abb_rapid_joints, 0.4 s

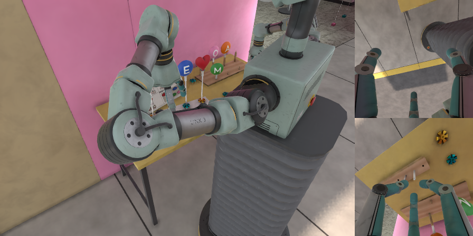R joints 86 78 -113 71 120 -76 -2, 392 -635 186, 0 1 -100, 97 25 0, 28, tips 0 -22 146, 19 11 146, -19 11 146. L joints 151 73 -104 134 -101 141 -79, 240 335 545, 0 1 -100, 0 -100 -1, 142, tips 0 82 147, 71 -41 147, -71 -41 147. Torso joints 495. Base. Camera -166 721 988, 51 -55 -66, -75 -66 -4
T_ROB_R: MoveAbsJ [86.0,77.6,-113.3,70.6,120.5,-75.6,-2.2], vmax, fine, tool0;
T_ROB_R: g_MoveTo 27.7;
T_ROB_R: Set_thumb [0.0,-21.8,146.2];
T_ROB_R: Set_index [19.0,11.0,146.4];
T_ROB_R: Set_middle [-18.9,10.9,146.2];
T_ROB_L: MoveAbsJ [150.5,73.4,-104.1,133.7,-101.1,140.9,-78.9], vmax, fine, tool0;
T_ROB_L: g_MoveTo 142.1;
T_ROB_L: Set_thumb [0.0,82.0,146.6];
T_ROB_L: Set_index [71.1,-41.0,146.5];
T_ROB_L: Set_middle [-71.1,-41.0,146.5];
Set_torso [495.2];
Set_base [0.0,0.0,0.0];

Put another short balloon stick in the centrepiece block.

T_ROB_R: MoveAbsJ [81.3,73.3,-118.9,66.5,121.4,-64.6,-7.8], vmax, fine, tool0;
T_ROB_R: g_MoveTo 27.3;
T_ROB_R: Set_thumb [0.0,-21.9,146.2];
T_ROB_R: Set_index [19.1,11.0,146.4];
T_ROB_R: Set_middle [-19.0,11.0,146.2];
T_ROB_L: MoveAbsJ [150.6,73.4,-104.1,133.6,-101.1,141.0,-78.9], vmax, fine, tool0;
Set_base [0.0,0.1,0.0];
